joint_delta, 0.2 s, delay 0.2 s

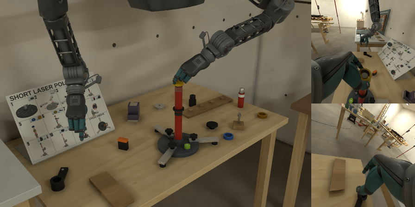R joints -62 107 -37 119 -39 -59 173, 133 -533 213, 0 0 -100, 83 -56 0, 29, tips 15 16 124, 15 77 126, 6 43 74, -10 40 66. L joints 57 25 -104 113 79 -34 14, 177 -110 316, -58 -11 -81, -20 98 1, 24, tips 15 -20 124, 15 -73 125, 6 -45 63, -10 -42 56. Torso joints 554. Base. Camera 1107 -971 805, -71 56 -42, 63 78 -2

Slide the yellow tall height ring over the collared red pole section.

R500500500500500500500499t500500500i500500500m500500500r500500499 L492497496488501506488485t501486498i502514497m500500500r500500500 B500500500
